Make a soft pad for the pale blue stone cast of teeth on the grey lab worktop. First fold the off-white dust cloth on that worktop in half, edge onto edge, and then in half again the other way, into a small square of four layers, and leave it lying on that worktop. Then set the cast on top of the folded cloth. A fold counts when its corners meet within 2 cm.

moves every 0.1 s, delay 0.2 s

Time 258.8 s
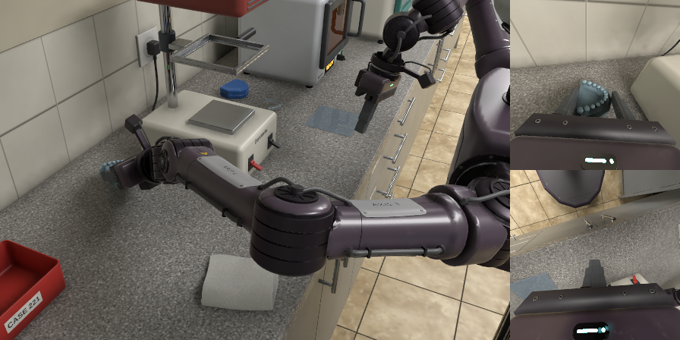C535 R558633480475597492445479419000e625566543 L430651467436549560568500573062e514599362

L508497490500503501500
L515495479500505501500
L519494469500507500500
L523495465500508500500
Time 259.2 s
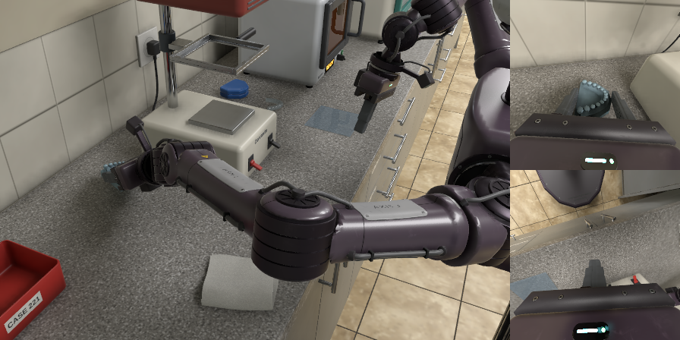C535 R558633481476597492445479419000e625566543 L433650463438548562571500571062e516600356

L525495464500509500500
L526495465500510500500
L527495466500510500500
L529496466500510500500
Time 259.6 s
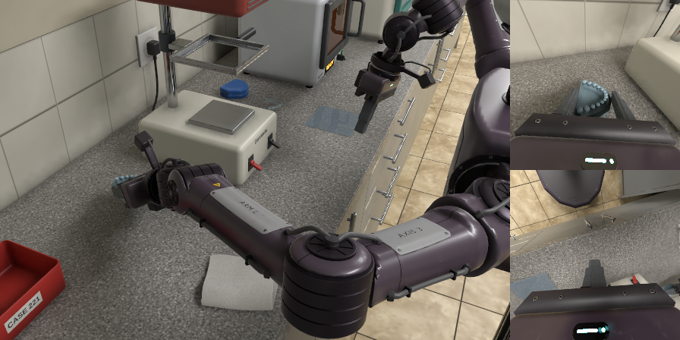C535 R558633480475597492445479419000e625566543 L443648447447548570580500561062e525602339

L531496467500511500500
L532497468500512500500
L533497470500512500500
L534498471500513500500
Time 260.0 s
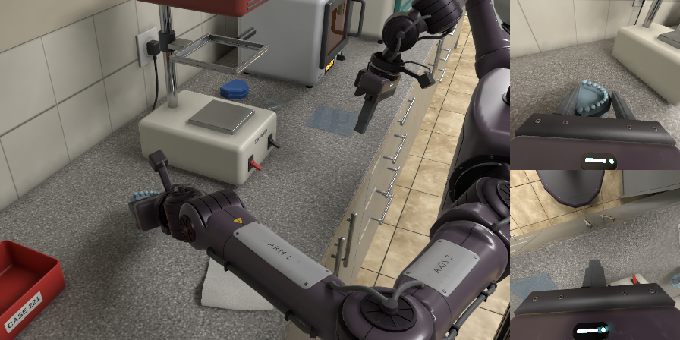C535 R558633480475597492445479419000e625566543 L456647432458548577588500547062e538608324

L535498471500513500500
L535498470500513500500
L535498470499513500500
L535499471499512500500e524518491
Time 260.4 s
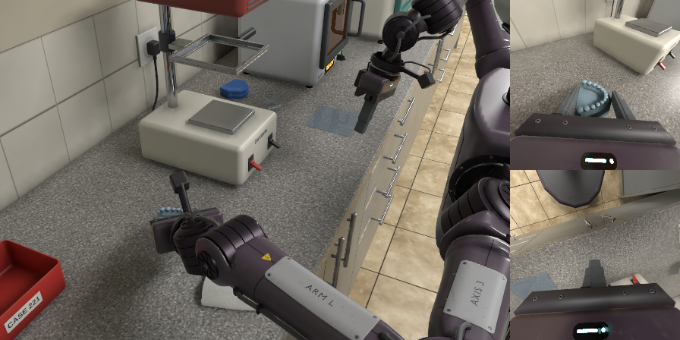C535 R558633480476597492445479419000e625566543 L471647419473548584595501530062e552614315

L533501474500510499500e523518493
L530502478500508499500
L528504480499507500500
L527505481500506500500
